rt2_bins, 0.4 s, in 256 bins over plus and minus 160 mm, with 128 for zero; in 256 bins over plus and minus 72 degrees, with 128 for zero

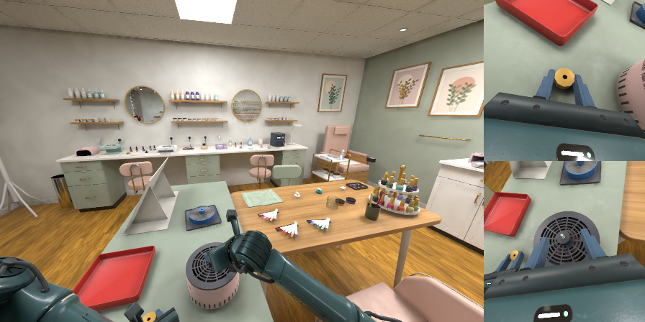R 519 65 148, 62 46 -64, 59 -81 0, 60. L 419 242 18, 65 51 -56, 62 -78 0, 35. Base. Head -1 16. Camera 122 -2 552, 96 -1 -28, -2 -100 0

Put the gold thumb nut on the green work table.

0 130 130 126 128 128 128 115 128 128 130 128 127 128 254 128 128 128 128 128
